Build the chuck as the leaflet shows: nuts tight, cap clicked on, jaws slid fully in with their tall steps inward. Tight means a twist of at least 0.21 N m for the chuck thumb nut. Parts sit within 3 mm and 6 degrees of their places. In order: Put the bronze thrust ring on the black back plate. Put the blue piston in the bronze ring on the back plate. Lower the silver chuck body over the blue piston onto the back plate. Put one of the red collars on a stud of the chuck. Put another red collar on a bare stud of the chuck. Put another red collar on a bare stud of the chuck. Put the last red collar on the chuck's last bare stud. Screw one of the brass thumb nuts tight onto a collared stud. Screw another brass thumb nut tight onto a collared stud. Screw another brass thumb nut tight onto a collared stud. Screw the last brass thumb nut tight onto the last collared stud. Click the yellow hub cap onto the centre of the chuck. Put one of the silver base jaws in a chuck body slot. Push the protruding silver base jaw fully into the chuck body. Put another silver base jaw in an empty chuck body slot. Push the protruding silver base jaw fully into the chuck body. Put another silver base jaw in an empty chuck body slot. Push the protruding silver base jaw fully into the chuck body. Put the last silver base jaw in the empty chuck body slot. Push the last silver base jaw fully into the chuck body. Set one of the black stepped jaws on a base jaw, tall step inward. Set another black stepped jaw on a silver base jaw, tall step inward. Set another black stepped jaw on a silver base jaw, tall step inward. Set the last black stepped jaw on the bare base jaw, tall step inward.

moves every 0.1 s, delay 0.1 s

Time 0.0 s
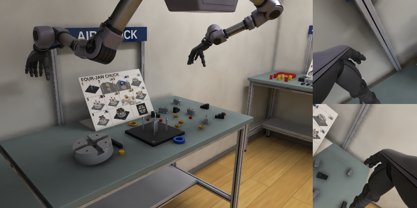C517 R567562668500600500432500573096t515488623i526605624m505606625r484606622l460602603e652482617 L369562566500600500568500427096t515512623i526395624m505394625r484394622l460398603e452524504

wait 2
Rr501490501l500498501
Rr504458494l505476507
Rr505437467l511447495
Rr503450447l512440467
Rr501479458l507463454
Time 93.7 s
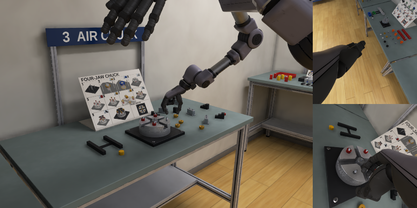C517 R526609574500600499400500505038t515520624i523574625m505573625r489540566l473538559e617516581 L500499392494587550564465569029t555396574i530357597m505346602r480356598l456380588e579505375

R523504519500517500500
R525504521500519500500
R530504525500523501500
R536505529500527500500
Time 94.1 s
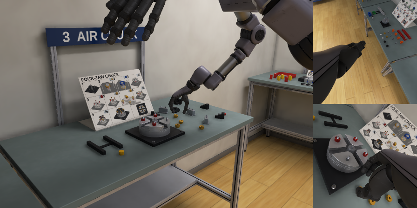C517 R537610584500600499406500533038t515520624i523574625m505573625r489540566l473538559e621509586 L499499392494587550564465569029t555396574i530357597m505346602r480356598l456380588e579505375

R542507534500531500500
R543507536500533500500
R546507538500534500500
R546507538500535500500
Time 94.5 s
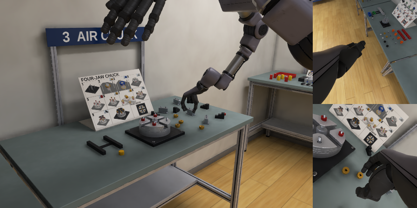C517 R552613596499600499424500565038t515520624i523574625m505573625r489540566l473538559e625505587 L499499392494587550564465569029t555396574i530357597m505346602r480356598l456380588e579505375

R546507538500535500500
R547508538500536499500
R546508537500535499500
R546508537500535499500
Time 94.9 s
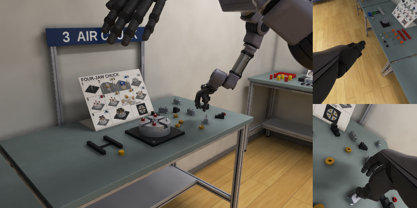C517 R573616614499600499470500595038t515520624i523574625m505573625r489540566l473538559e627501589 L500499392494587550564465569029t555396574i530357597m505346602r480356598l456380588e579505375

R547507537500535499500
R545507537500534499500
R546507537501535499500 Ll500501500
R542507534500532499500
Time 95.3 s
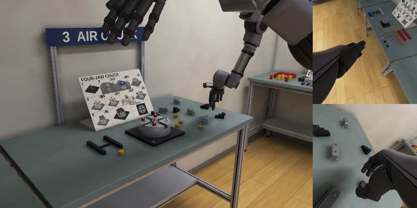C517 R590618627499600499512501599038t515520624i523574625m505573625r489540566l473538559e625500592 L500499392494587550564465569029t555396574i530357597m505346602r480356598l456380588e579505375

R539506531500530499500
R532505527500525499500 Ll499496495
R523504519500518499500
R514503511499511499500
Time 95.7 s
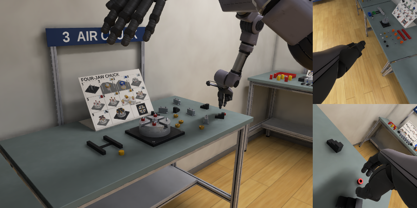C517 R607621642500600500554500584038t515520624i523574625m505573625r489540566l473538559e621500597 L500499392494587550564465569029t555396574i530357597m505346602r480356598l457381590e579505375

R505502504499505500500
R501501500500502500500
hold
hold
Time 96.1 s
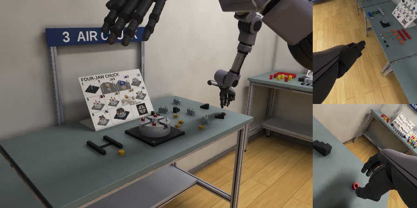C517 R609621644500600500560500580038t515520624i523574625m505573625r489540566l473538559e620501598 L499499392494587550564465569029t555396574i530357597m505346602r480356598l456380589e579505375

R502514498500500499500t500503500i500497500m500497500
R504527497t500504500i500496500m500495500
R502532496i500496500
R501527499t500504500i500496500m500495500
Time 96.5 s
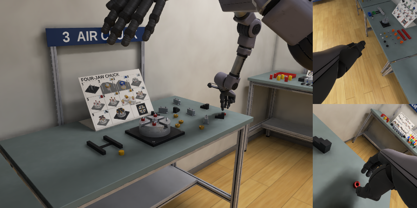C517 R610627643500600500560500580034t515522624i523571625m505571625r489540566l473538559e618506595 L500499392494587550564465569029t555396574i530357597m505346602r480356598l456380588e579505375

R500516501t500504500i500496500m500495500
Ri500496500m500495500
R501502500t500504500i500496500m500495500
Rt500505500i500496500m500495500
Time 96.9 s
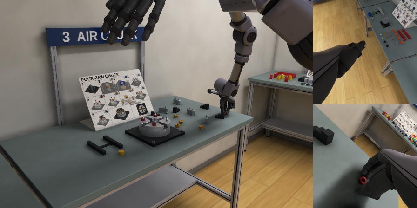C517 R610634643500600500560500580025t515525624i522567625m505564625r489540566l473538559e613513591 L499499392494587550564465569029t555396574i530357597m505346602r480356598l456380588e579505375

Ri500496500m500495500
Rt500506500i500496500m500495500
Rt500507500i500496500m500495500
Rt500508499i500496500m500495500
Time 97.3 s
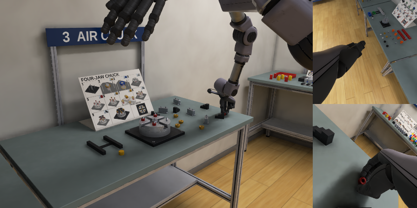C517 R610634643500600500560500580019t515526625i522562625m505558625r489540566l473538559e613513591 L499499392494587550564465569029t555396574i530357597m505346602r480356598l456380588e579505375

Rt500509499i500496500m500495500
Rt501510499i500495500m500495500
R502500499t501507499i500499500m500499500
R502489499t501512497i500498499m500498498r500500499l500500499
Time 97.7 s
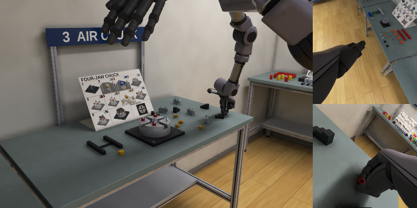C517 R610633643500600499560501580013t514528626i521558626m505553626r489540566l473538559e613513591 L499499392494587550564465569029t555396574i530357597m505346602r480356598l456380588e579505375

R498476498t501515495i500495497m500496496r500500497l500500497
R484471489t501511496m500495497
R468476476t501510497i499492497r500500497l500500498
R456485466t501510497i499489496r500500497l500500498
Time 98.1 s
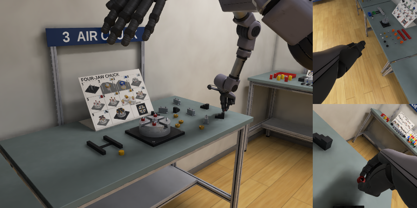C517 R606625640501600500560499580008t515533624i522561626m505551624r489540563l473538556e619504595 L500499392494587550564465569029t555396574i530357597m505346602r480356598l456380588e579505375

R452490463t502511497i499488496l500500498
R451493462r500500497l500500498
R450493461l500501498
R450493461t502512497i499489497m500500501r500501497l500501498
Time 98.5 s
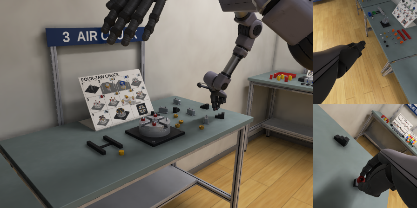C517 R590621626501600500560499580007t514533624i522560625m505550623r489540560l473538554e619506593 L500499392494587550564465569029t555396574i530357597m505346602r480356598l456380588e579505375

R451494462
R450494462i499489496l500501498 Ll500501500
R450493462m500499499r500501499
R451493462t502510497i499490496l500501499
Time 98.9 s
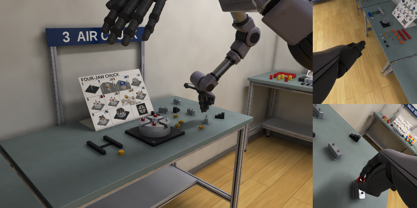C517 R570618611501600500560499580007t514533624i522560626m505550625r488541557l473539552e614515585 L500499392494587550564465569029t555396574i530357597m505346602r480356598l456380588e579505375

R450494461t502509498i499491497m500500499r500501499 Ll499496495
R452494462t502511497i499490497r500501499
R450493462t502509497m500501500
R451493462m500501501
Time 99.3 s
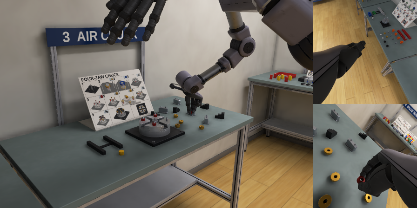C517 R550615595501600500560499580008t514532625i522560626m505550624r488542556l472540551e605527573 L500499392494587550564465569029t555396574i530357597m505346602r480356598l456381589e579505375

R452494463t502508498
R452494462
R456494466
R463495472
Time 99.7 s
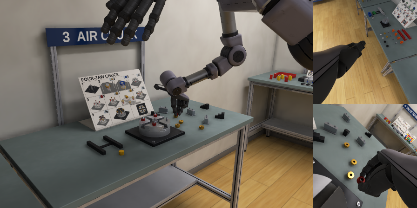C517 R530612579501600500560499580009t514532624i522559626m505552625r488543556l472540551e590535558 L499499392494587550564465569029t555396574i530357597m505346602r480356598l456380589e579505375

R473496479
R486498489i499493498
Ri499489496
hold
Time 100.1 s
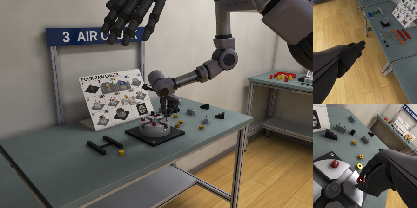C517 R518610570501600500560499580009t515533624i522560626m505552625r488543556l472540551e579538550 L499499392494587550564465569029t555396574i530357597m505346602r480356598l456380588e579505375

hold
R502501497500500501500
R503503495
R503507496500500501500
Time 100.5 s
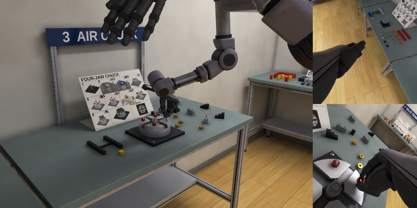C517 R518611569500600500560500580009t515532625i522559626m505552625r488543556l472540551e580538549 L499499392494587550564465569029t555396574i530357597m505346602r480356598l456380588e579505375

R501510499
R501511500
R500510500
R500507500
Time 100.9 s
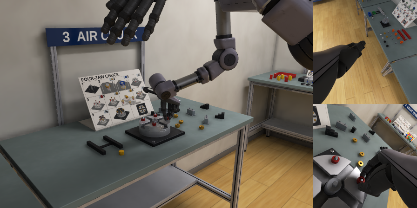C517 R519614568499600500560500580009t515532625i522559626m505552625r488543556l472540551e580538549 L499499392494587550564465569029t555396574i530357597m505346602r480356598l456380588e579505375

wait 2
Rt501508498i499493498
Rt500503499i500497499
Rt500499500i500501500
Rm500501500
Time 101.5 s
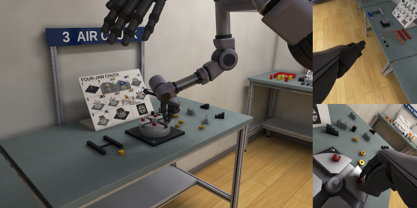C517 R519616568499600500560500580009t514532625i522560626m505552625r488543556l472540551e579538549 L499499392494587550564465569029t555396574i530357597m505346602r480356598l456380588e579505375

Rt500499500i500501500m500502500
Rt500499500i500501500m500502500
Rt500496500i500503500m500504500
Rt501493500i501507500m500510500r500499503l500499502
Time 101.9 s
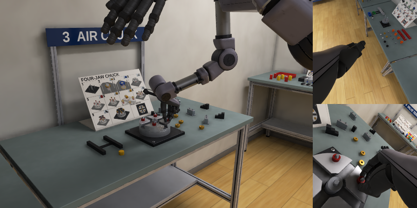C517 R519616568499600500560500580012t514530625i522561626m505553625r488543556l472540551e579538549 L499499392494587550564465569029t555396574i530357597m505346602r480356598l456380588e579505375

Rt501489500i501511500m500515501r500499505l500499504
Rt501486499i501515499m500516500r500499505l500499504 Ll500501500
Rt501484499i502517499m500514501r500499506l500499505
R500500500t500486499i502516498m500511500r500499505l500499504
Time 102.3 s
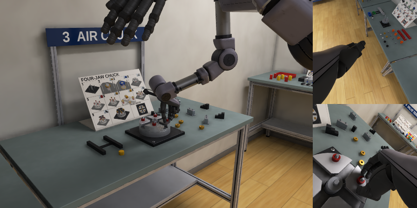C517 R519616568499600500560500580035t515520624i523572625m505568625r488542560l473539555e579538549 L499499392494587550564465569029t555396574i530357597m505346602r480356598l456380589e579505375

Rt500497500i501506500r500499504l500499503 Ll499496495
Rt500504501i500497501
Rt500506501i499494502l500500501
hold
